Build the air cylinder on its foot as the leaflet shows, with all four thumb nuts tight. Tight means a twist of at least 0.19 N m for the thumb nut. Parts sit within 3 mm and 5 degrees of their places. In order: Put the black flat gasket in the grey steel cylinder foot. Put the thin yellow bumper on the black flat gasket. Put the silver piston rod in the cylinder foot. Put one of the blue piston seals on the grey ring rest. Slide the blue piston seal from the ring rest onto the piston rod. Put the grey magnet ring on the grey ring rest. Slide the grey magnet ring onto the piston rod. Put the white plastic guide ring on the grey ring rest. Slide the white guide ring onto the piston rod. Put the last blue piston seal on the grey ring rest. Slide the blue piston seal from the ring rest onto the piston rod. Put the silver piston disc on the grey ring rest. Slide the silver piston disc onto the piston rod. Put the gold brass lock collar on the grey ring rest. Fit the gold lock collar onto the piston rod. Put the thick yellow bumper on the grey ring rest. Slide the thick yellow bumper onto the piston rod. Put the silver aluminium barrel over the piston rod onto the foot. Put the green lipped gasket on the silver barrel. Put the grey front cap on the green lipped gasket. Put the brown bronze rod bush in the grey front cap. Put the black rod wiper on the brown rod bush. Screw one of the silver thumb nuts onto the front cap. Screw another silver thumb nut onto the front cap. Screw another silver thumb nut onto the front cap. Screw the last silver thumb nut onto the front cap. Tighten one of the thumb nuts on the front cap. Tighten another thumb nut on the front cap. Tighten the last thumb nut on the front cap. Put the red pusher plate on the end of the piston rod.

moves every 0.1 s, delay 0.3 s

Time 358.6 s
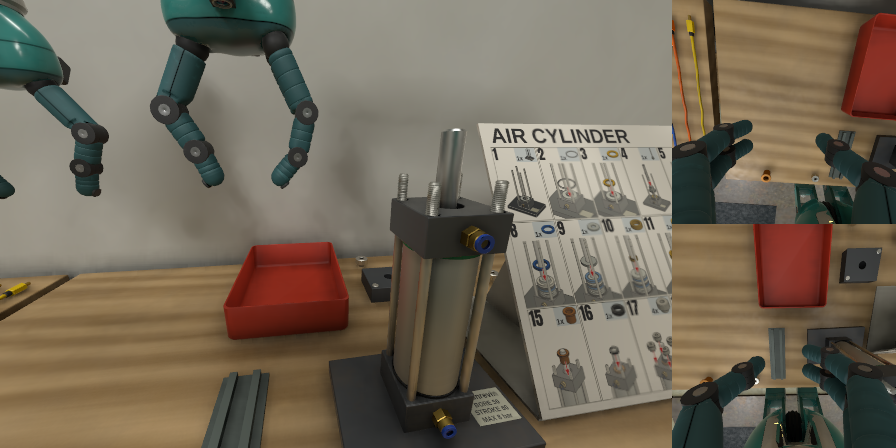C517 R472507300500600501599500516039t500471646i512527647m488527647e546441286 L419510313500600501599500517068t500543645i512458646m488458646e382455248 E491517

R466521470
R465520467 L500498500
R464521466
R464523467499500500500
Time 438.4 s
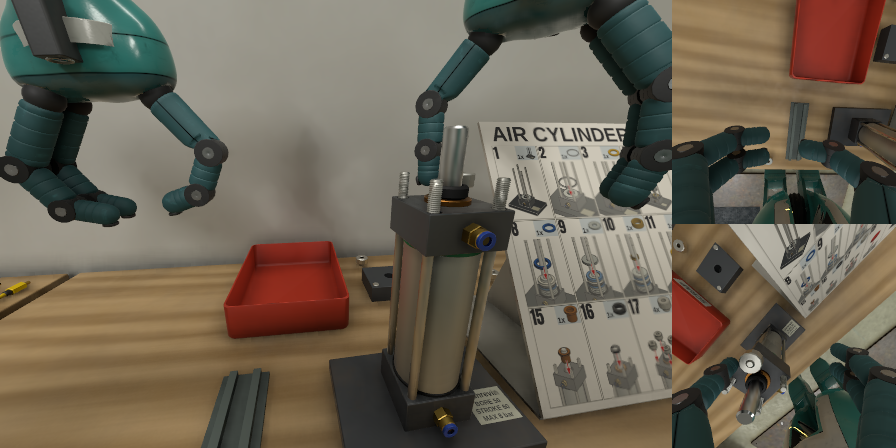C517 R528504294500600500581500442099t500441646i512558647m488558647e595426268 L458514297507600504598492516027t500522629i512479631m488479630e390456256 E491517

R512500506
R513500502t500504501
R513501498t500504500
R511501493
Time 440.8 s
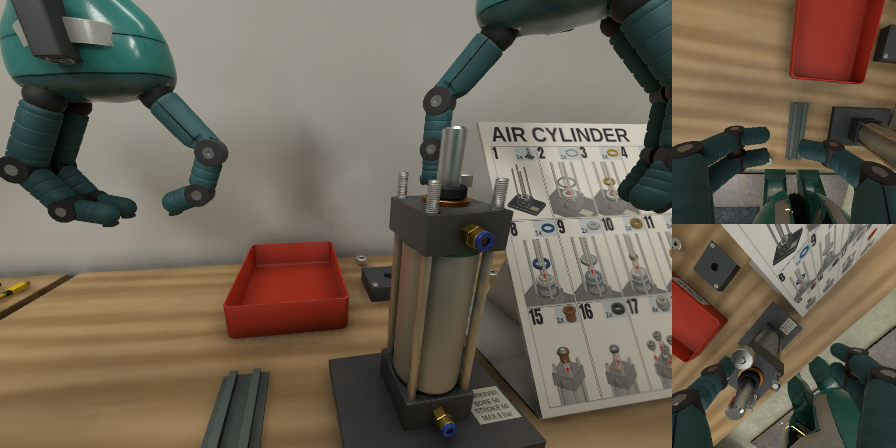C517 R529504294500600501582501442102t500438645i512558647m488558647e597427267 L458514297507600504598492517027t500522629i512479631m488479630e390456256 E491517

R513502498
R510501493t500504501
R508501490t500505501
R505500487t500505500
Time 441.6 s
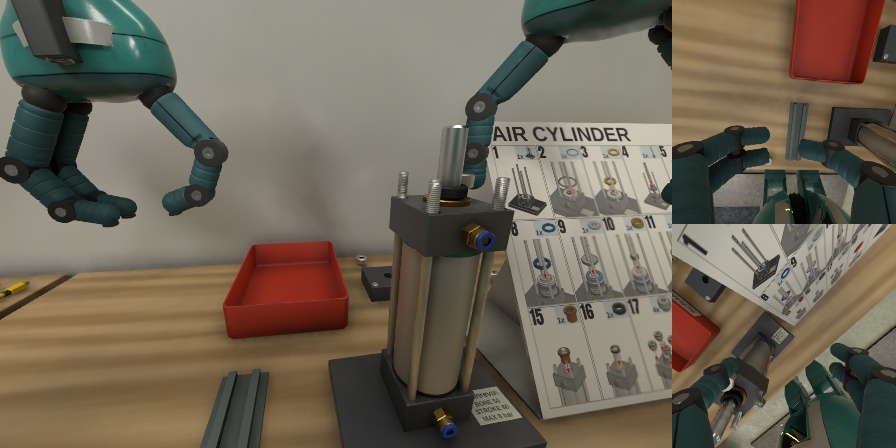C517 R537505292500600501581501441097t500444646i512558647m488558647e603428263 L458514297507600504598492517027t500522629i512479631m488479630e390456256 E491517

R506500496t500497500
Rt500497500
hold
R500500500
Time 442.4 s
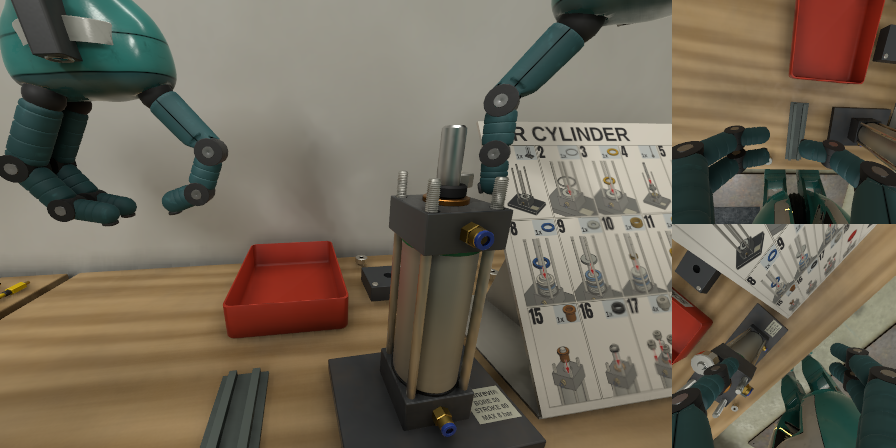C517 R537505287500600500581500442099t500442646i512558647m488558647e604427261 L458514297507600504598492517027t500522629i512479631m488479630e390456256 E491517

R492500530
R475501522
R469501503e472492515
R473500485500500500500
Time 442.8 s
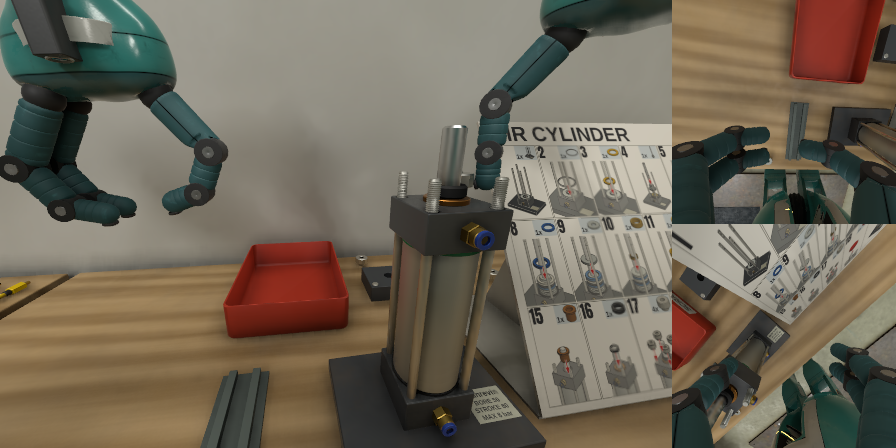C517 R538505295500600500581500442099t500441646i512558647m488558647e602429265 L458514297507600504598492517027t500522629i512479631m488479630e390456256 E491517

R489499482
R504500489
R509499499
R508499506
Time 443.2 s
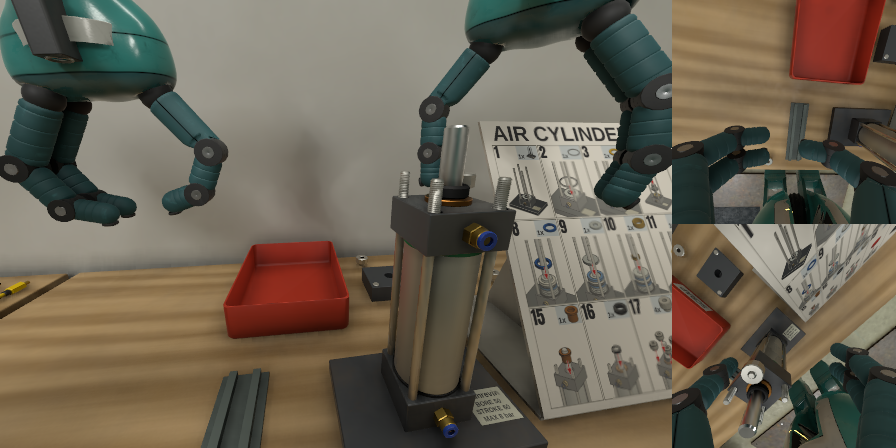C517 R527505295500600500582500442099t500441646i512558647m488558647e594426268 L458514297507600504598492516027t500522629i512479631m488479630e390456256 E491517

R509499508
R512499506t500504501
R514500502
R513501498t500505501
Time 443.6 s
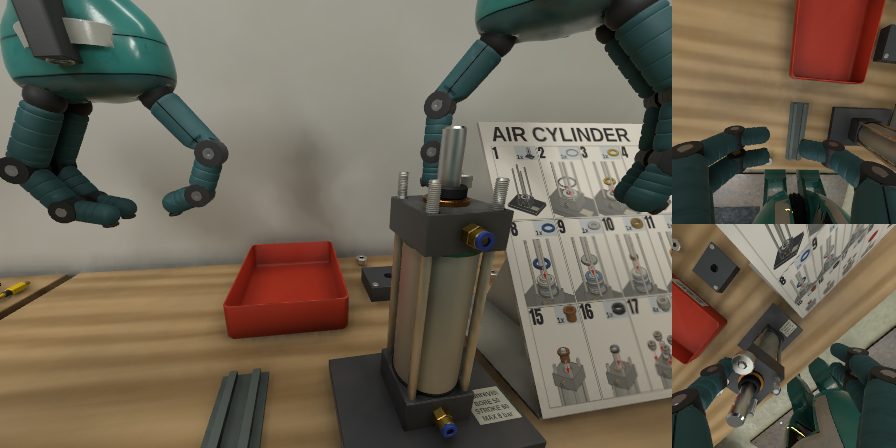C517 R530505295500600500582500442102t500438645i512558647m488558647e597427267 L458514297507600504598492517027t500522629i512479631m488479630e390456256 E491517

R511502494t500506501
R509501490t500507501
R506501486t500508501
R501501484t500507500
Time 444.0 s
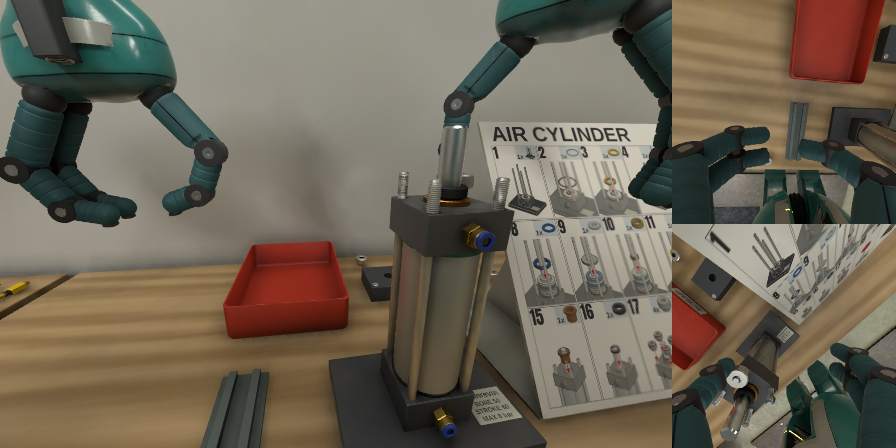C517 R534505296499600500581501442103t500437645i512558647m488558647e601428265 L458514297507600504598492517027t500522629i512479631m488479630e390456256 E491517

R495500483
R492500485
R499499492t500497500
R507500498t500496500
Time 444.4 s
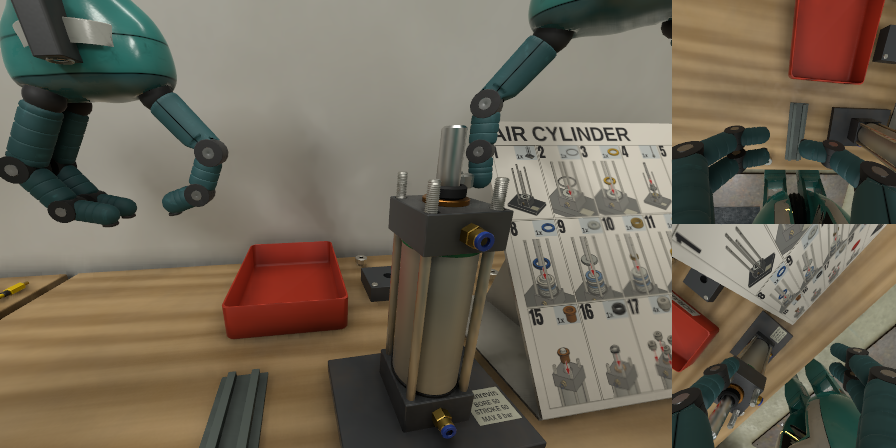C517 R536505291499600500581501441095t500445646i512558647m488558647e603428263 L458514297507600504598492517027t500522629i512479631m488479630e390456256 E491517

R511500513t500496500e503502498
R507500527e496501504
R489501530
R472501523
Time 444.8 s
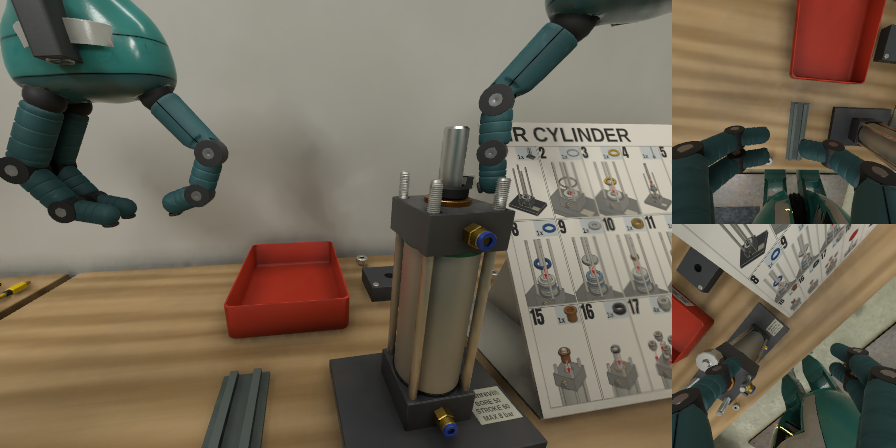C517 R537505288500600500581500442098t500443646i512558647m488558647e605428262 L458514297507600504598492517027t500522629i512479631m488479630e390456256 E491517

R469500503
R476499485
R491499482
R504500489
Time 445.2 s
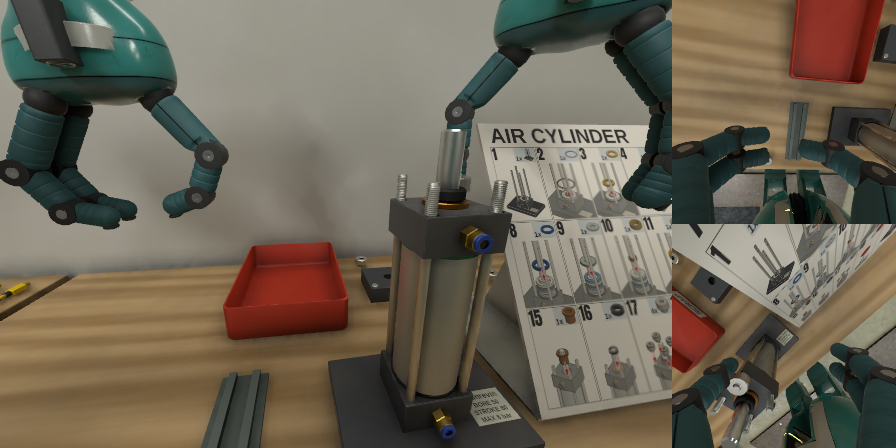C517 R531505299500600499581500442099t500441646i512558647m488558647e595428268 L458514297507600503598492517027t500522629i512479631m488479630e390456256 E491517

R509500500
R508501507
R509501508
R510500505
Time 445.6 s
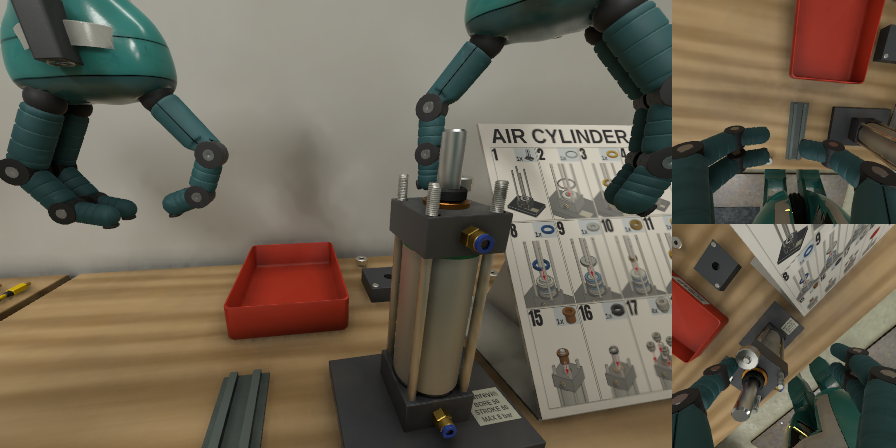C517 R528505293500600500582500442101t500440645i512558647m488558647e596427268 L458514297507600504598492517027t500522629i512479631m488479630e390456256 E491517

R512499501t500503501
R513499497t500504501
R511499493
R509500490t500507501
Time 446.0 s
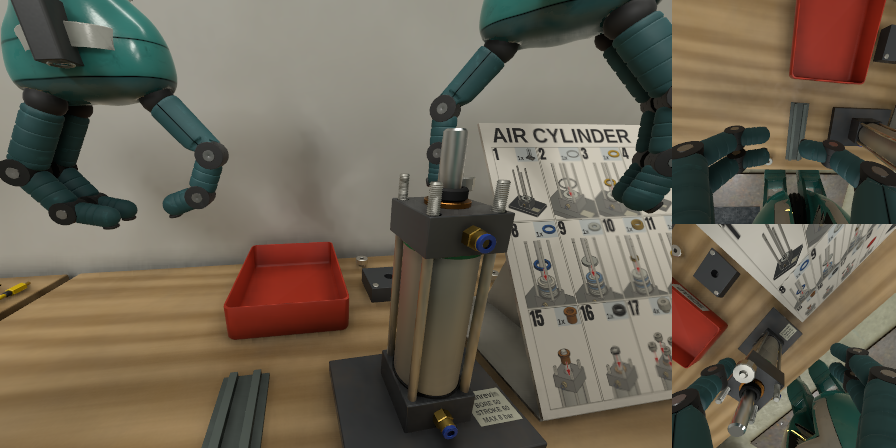C517 R532505296500600500581500442102t500438645i512558647m488558647e599428266 L458514297507600504598492517027t500522629i512479631m488479630e390456256 E491517

R505500487e506497493
R500500485t500507501e501495495
R494500484t500505500
R491500485t500502500
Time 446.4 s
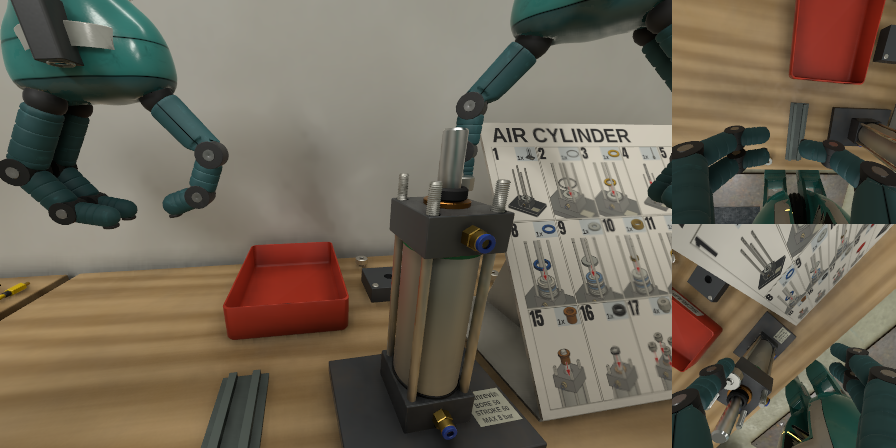C517 R536505294500600500581500441101t500440646i512558647m488558647e603428263 L458514297507600504598492517027t500522629i512479631m488479630e390456256 E491517

R498500490t500498500
R507500496t500496500
R511500512
R508500527t500497500
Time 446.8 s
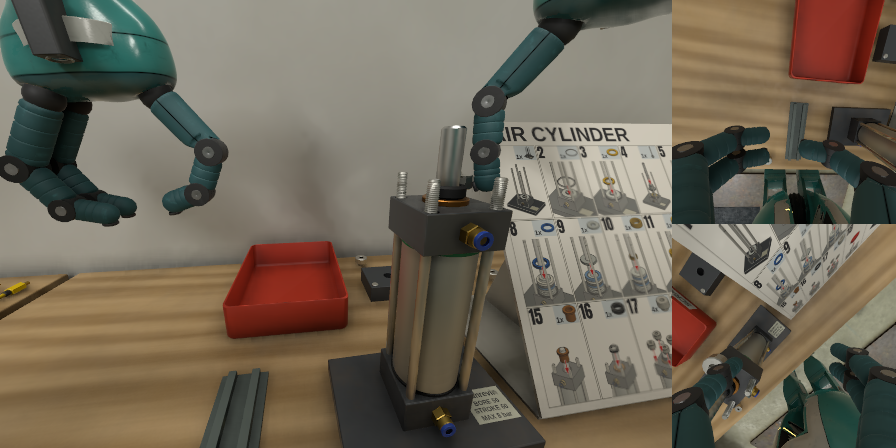C517 R535505289500600500581500441095t500446646i512558647m488558647e603427262 L458514297507600504598492517027t500522629i512479631m488479630e390456256 E491517

R492500530
R475499523
R469499503
R474500485e481490506
